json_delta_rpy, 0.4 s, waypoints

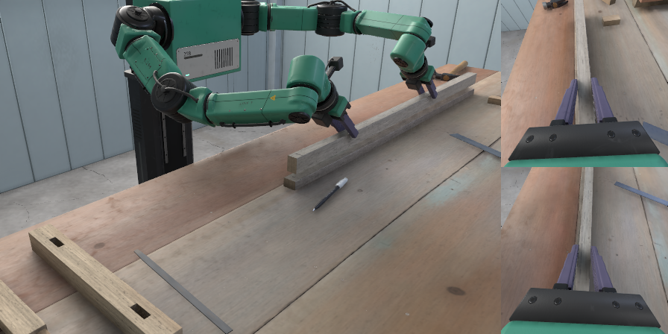R 550 32 74, 1 74 -67, 100 -1 0, 24. L 550 466 74, 0 78 -63, 100 0 0, 27. Camera 1061 -845 439, -62 67 -42, 73 68 1

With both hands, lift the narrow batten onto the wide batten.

{"right": {"position": {"x": -3.2, "y": -0.5, "z": -15.2}, "rotation": {"roll": 0.4, "pitch": 0.3, "yaw": 0.2}, "grip": 0.17}, "left": {"position": {"x": -4.2, "y": -0.4, "z": -15.4}, "rotation": {"roll": -0.2, "pitch": 0.2, "yaw": 0.1}, "grip": 0.00}}
